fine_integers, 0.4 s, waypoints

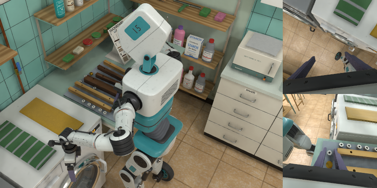R 288 11 841, -3 64 -77, 100 4 0, 31. L 150 517 947, 0 0 -100, 64 -77 -1, 128. Base. Camera -519 990 2254, 38 -60 -71, -82 -57 5
28802,1071,84055,-17798,-18418,-6443,3087,14954,51731,94695,-29467,-10748,46,12800,0,0,0

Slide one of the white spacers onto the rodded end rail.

28816,1172,82439,-17807,-18420,-6453,3087,14948,51727,94694,-29467,-10749,47,12800,-5,-1,2
